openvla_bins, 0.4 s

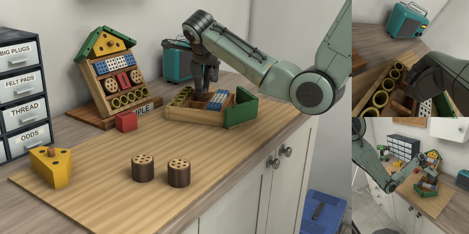R 79 -82 1182, 0 90 43, 31 -40 86, 3, tips 20 45 148, 31 67 150, 9 67 150, -13 52 68. Base. Camera 469, 0 -92 -40

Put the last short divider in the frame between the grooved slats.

128 136 131 128 128 128 0 128 128 128 128 128 128 128 128 128 128 128 128 128 128 128
